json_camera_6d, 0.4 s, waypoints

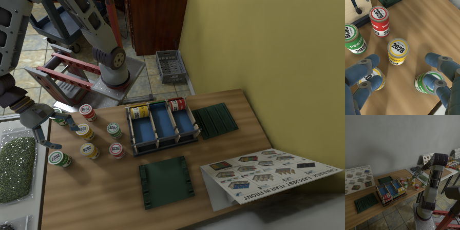R -410 82 591, 45 70 56, -41 71 -57, 65, tips 18 -41 147, 18 41 146, -18 41 147, -18 -41 146. Base. Camera 1561, 12 -46 -88
{"arm": {"position": [-0.410, 0.082, 0.591], "rotation": [0.797, -0.026, -0.603, -0.407, 0.715, -0.569], "gripper": 0.065, "thumb": [0.018, -0.041, 0.147], "index": [0.018, 0.041, 0.146], "middle": [-0.018, 0.041, 0.147], "ring": [-0.018, -0.041, 0.146]}, "base": [0.000, 0.000, 0.000]}

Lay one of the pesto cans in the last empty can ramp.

{"arm": {"position": [-0.503, 0.133, 0.602], "rotation": [0.575, -0.094, -0.813, -0.514, 0.732, -0.448], "gripper": 0.066, "thumb": [0.018, -0.040, 0.147], "index": [0.018, 0.041, 0.146], "middle": [-0.018, 0.040, 0.147], "ring": [-0.018, -0.040, 0.147]}, "base": [0.000, 0.000, 0.000]}
